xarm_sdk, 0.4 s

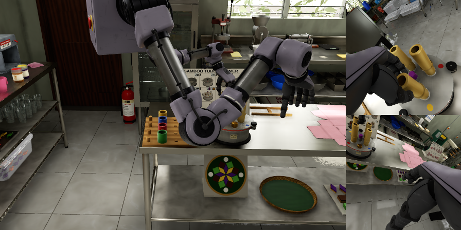R 481 -310 413, 0 0 -100, 82 57 0, 96, tips 15 -12 123, 26 105 124, 5 106 125, -16 106 122, -40 102 103. L 577 289 228, -1 -1 -100, -50 87 0, 36, tips 14 -20 125, 23 -72 126, 5 -71 125, -12 -41 59, -27 -39 54. Base. Camera -158 -1032 806, 29 86 -43, 95 -32 0
right.set_servo_cartesian([480.8, -310.2, 413.4, 180.0, -0.1, 124.8])
right.set_gripper_position(850)
right.move_thumb(15.0, -12.0, 123.1)
right.move_index(25.9, 105.5, 124.4)
right.move_middle(5.0, 106.2, 125.3)
right.move_ring(-16.1, 106.2, 121.7)
right.move_little(-39.7, 102.0, 103.2)
left.set_servo_cartesian([576.6, 288.9, 228.0, -179.8, -0.8, -150.3])
left.set_gripper_position(320)
left.move_thumb(14.2, -20.3, 124.6)
left.move_index(22.7, -71.8, 125.7)
left.move_middle(5.0, -71.1, 125.1)
left.move_ring(-11.5, -41.2, 59.2)
left.move_little(-27.4, -38.6, 53.7)
base.move(0.0, 0.0, 0.0)

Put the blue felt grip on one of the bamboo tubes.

right.move_thumb(15.0, -11.9, 123.1)
right.move_index(25.9, 105.4, 124.4)
right.move_ring(-16.1, 106.2, 121.8)
left.set_servo_cartesian([576.8, 288.8, 228.3, -179.8, -0.7, -150.3])
left.set_gripper_position(440)
left.move_thumb(14.7, -14.8, 124.6)
left.move_index(23.6, -78.1, 125.7)
left.move_middle(5.0, -79.3, 125.1)
left.move_ring(-11.4, -40.3, 65.8)
left.move_little(-27.1, -37.7, 59.4)
